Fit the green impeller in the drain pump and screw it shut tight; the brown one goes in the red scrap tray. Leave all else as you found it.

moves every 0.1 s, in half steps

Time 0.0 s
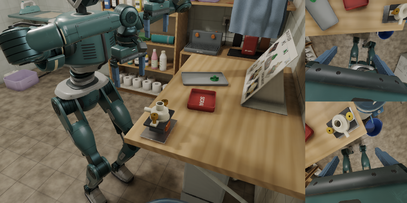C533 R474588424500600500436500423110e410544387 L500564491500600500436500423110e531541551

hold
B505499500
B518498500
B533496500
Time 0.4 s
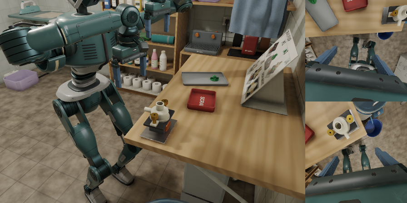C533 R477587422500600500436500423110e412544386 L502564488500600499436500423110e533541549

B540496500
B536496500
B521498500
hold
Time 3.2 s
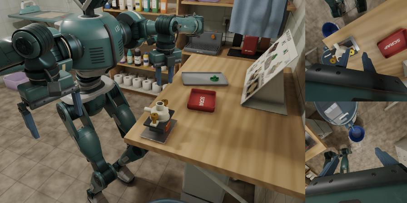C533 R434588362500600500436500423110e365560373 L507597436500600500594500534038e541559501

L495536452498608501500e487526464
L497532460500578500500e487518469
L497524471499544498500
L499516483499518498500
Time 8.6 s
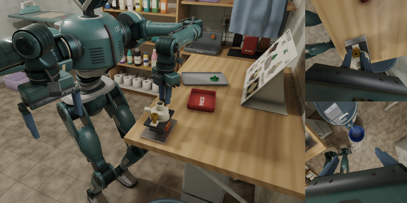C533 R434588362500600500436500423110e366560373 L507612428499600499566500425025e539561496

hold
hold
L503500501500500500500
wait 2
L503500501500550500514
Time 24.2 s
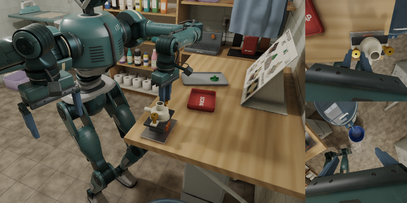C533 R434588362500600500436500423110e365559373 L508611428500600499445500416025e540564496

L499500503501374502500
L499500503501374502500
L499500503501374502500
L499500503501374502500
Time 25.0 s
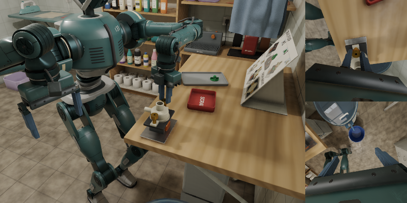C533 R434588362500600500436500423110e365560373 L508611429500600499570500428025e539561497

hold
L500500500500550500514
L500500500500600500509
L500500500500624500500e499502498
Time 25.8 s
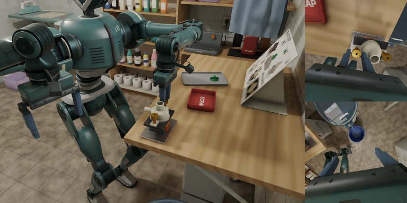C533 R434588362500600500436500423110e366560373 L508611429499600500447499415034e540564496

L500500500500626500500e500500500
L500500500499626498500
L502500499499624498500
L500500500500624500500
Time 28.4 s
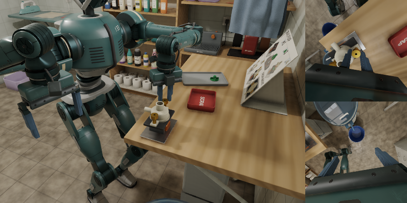C533 R434588362500600500436500423110e365559373 L508611429499600500589501546026e540567496

L500500500500374500500
L500500500500374500500e502496504
L501500502503376501500
L501500502501376502500
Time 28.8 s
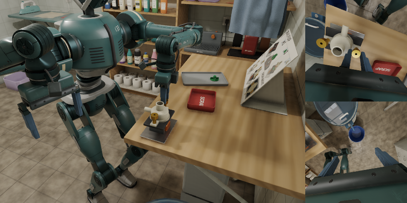C533 R434588362500600500436500423110e365560373 L507611429500600499520501598026e540567496

L501500502503376501500e501496502
L501500502503374501500
L501500502503374501500
L501500502503376501500e501494502
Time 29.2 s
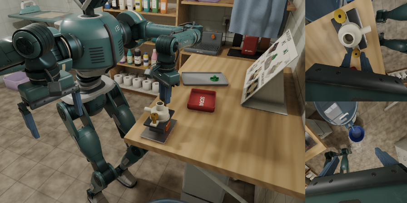C533 R434588362500600500436500423110e365560373 L508611429500600499437501577026e540567496

L501500502503376501500
L501500502503374501500
L501500502502374504500e502496504
L501500502502376504500
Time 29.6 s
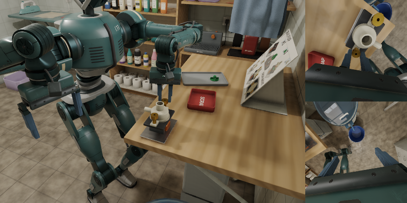C533 R434588362500600500436500423110e365559373 L508611428500600499400500500026e540565496

L501500502502376504500
L501500502501374502500e502494504
L501500502501374502500
L501500502501376502500e502492506
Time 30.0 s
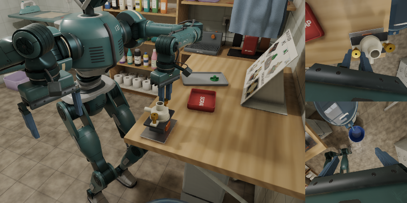C533 R434588362500600500436500423110e365559373 L508611429500600500437500422026e539564496

L499500503501374502500
L499500503501374502500
L501498502501376502500e499488503
L501498502501376502500
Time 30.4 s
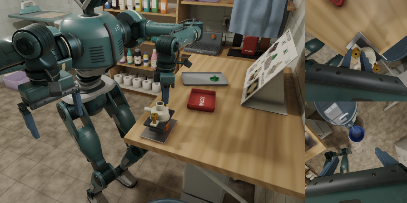C533 R434588362500600500436500423110e365559373 L508611429500600500521500402026e539562496

L501496502500384500500
L500496500500424500500
L500498500500470500500
hold
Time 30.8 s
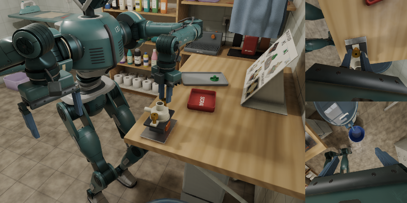C533 R434588362500600500436500423110e366560373 L508610429499600499570500428026e539561497

hold
L501484502500518500500
L502472506500540500500
L508474518500570500500
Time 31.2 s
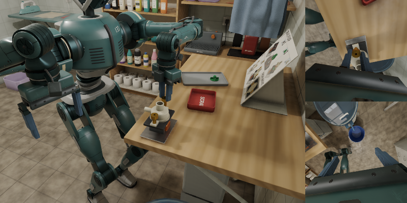C533 R434588362500600500436500423110e366560373 L508607429499600499560500420026e539560497

L514488533500592500500e516500532
L518502542500604500500e519508542
L518514544499608498500e518512542
L518522544500608500500
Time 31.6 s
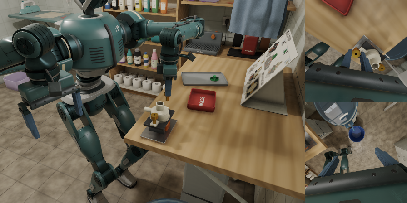C533 R434588362500600500436500423110e366560373 L511607437500600499493499400026e543562505

L518524542500608500500
L517526541500608500500
L517530541499608498500
L515532537500608500500e511518541
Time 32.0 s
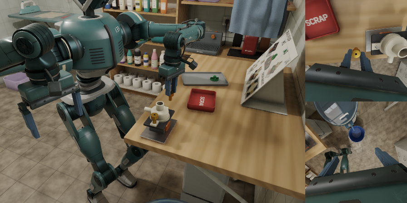C533 R434588362500600500436500423110e366560373 L515613446499600499426499433026e546567514

L515534535500608500500e509518537
L512540530500608500500e507516534
L511544526499604498500
L507546517499588498500
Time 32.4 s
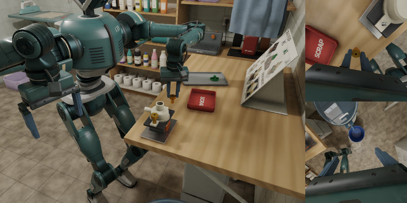C533 R434588362500600500436500423110e365560373 L518621452499600500400499503026e547571521

L502544510500568500500
L500536504500538500500
L501524502500514500500
hold
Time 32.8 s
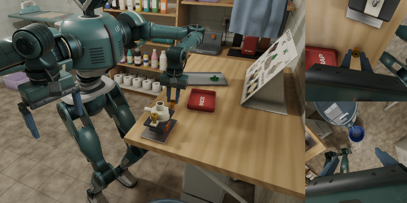C533 R434588362500600500436500423110e366560373 L518629453500600500406500534026e547575522

hold
L500502500
hold
L500502500500500500515
L500502500500500500512
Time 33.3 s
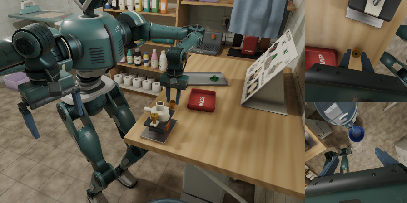C533 R434588362500600500436500423110e366560373 L518629453500600500406500534036e547575522

hold
hold
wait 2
L500482500500524500500
L499462498500550500500
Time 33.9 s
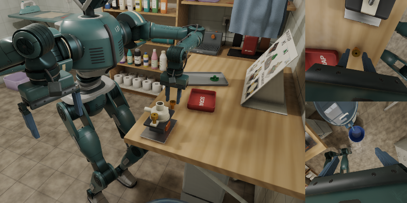C533 R434588362500600500436500423110e366560373 L518627453499600500410499544038e547575522

L500434494497578499500
L498416490497598499500
L493406477499610498500e495450472
L484410461502612499500
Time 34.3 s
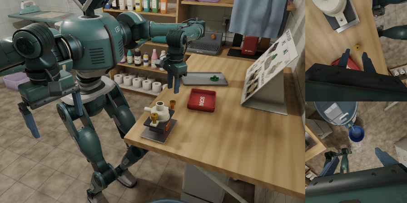C533 R434588362500600500436500423110e366560373 L517610450500600499460501592038e547567519

L472432438500612500500
L464458418500612500500
L459486407499614498500e465488400
L458498403497614499500
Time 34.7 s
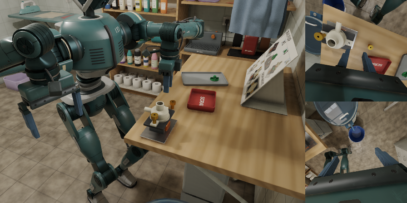C533 R434588362500600500436500423110e366560373 L509602433499600500539500592038e542562502

L459504402497612499500
L459506402497612499500
L460504404497612499500e441494416
L462504414497606499500
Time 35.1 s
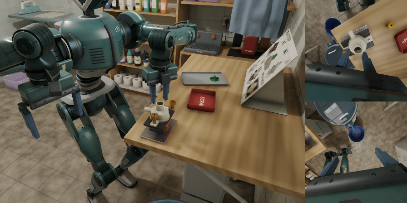C533 R434588362500600500436500423110e366560373 L501602414499600501593501537038e531562483

L473502435497576499500
L482504458497542499500
L493504477497516499500
L499506492
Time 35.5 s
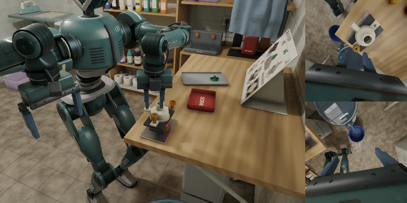C533 R434588362500600500436500423110e366560373 L497603406500600500600500509038e523562475

L502508499
hold
hold
hold
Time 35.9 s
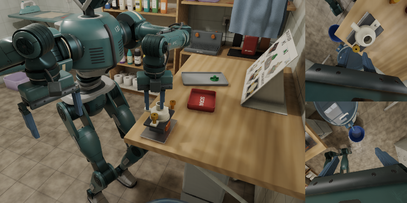C533 R434588362500600500436500423110e366560373 L497604406500600500600500509038e523562475

L500510500500508500503
L499522498500516500500
L499532498502518499496
L498534501500518500500
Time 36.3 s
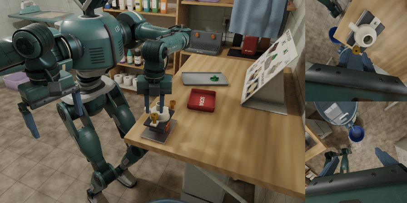C533 R434588362500600500436500423110e366560373 L497609406500600500600500499036e523564475

L500526500500520500500
L500514500500518500500
L500508500500512500500
L500506500
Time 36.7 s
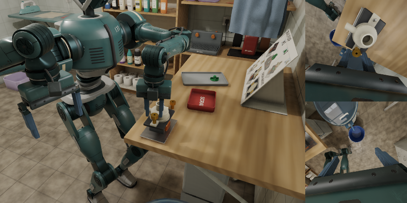C533 R434588362500600500436500423110e366560373 L497612406500600500599500489036e524567475

L500504500
L500502500
L500500500500500500479
hold
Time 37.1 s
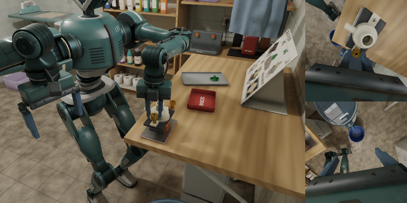C533 R434588362500600500436500423110e366560373 L497612406500600500599500489026e524567475

hold
hold
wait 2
L500502500500452500500
L500502500500402500500e501494502
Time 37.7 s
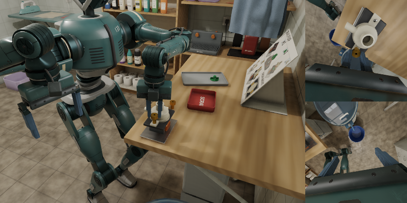C533 R434588362500600500436500423110e366560373 L498612406500600500600500500025e524567475

L500502500500380500500
L498502501500378500500
L498500501500376500500
L498500501501376502500e501496502
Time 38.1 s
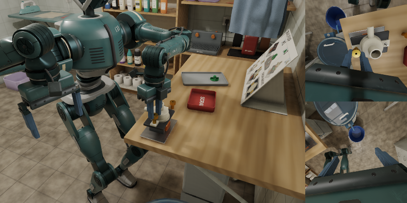C533 R434588362500600500436500423110e366560373 L498612406500600500564500576025e524567475

L498500501501378502500
L498500501498378501500
L498500501498378501500
L498500501499378503500
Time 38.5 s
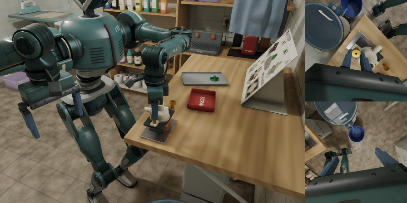C533 R434588362500600500436500423110e366560373 L498612406501600500483500599025e524566475

L498500501499378503500e499496498
Re500500500 L497500499501376502500
L497500499500376500500
L497500499500378500500
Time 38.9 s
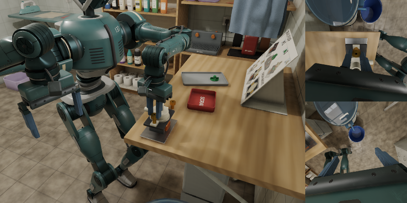C533 R434587362500600500436500423110e366560373 L498612406500600500413500549025e524565475

L497500499498378501500
L497500499498378501500
L497500499498378501500
L499500498498378501500
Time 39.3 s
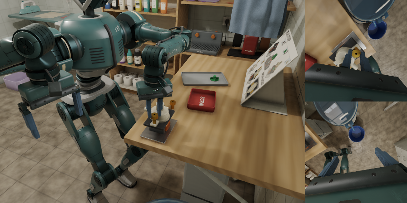C533 R434588362500600500436500423110e366560373 L497612406500600500406500466025e524566475

L499500498498376501500e499496498
L499500498498376501500
L499500498498378501500
L499500498498378501500
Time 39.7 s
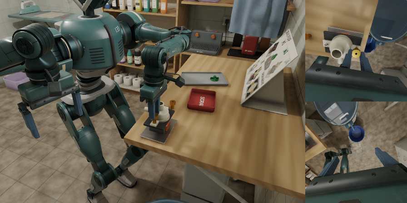C533 R434588362500600500436500423110e366560373 L497612406500600500466501406025e524566475

L499500498498378501500e500496500
L500500500498376501500
L500500500498378501500
L500500500498386501500
